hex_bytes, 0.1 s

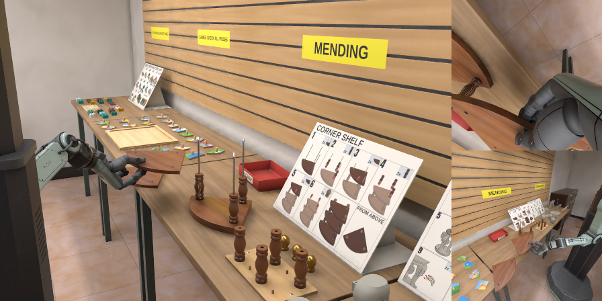R -266 443 1313, 71 -8 70, 1 99 10, 5, tips 19 41 148, 31 65 151, 9 66 149, -13 52 67. Base. Camera 576, 0 29 96, 100 0 0

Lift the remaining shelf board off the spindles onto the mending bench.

80D8B67F6800800800FFF800800800800800800800800800800800800800800800
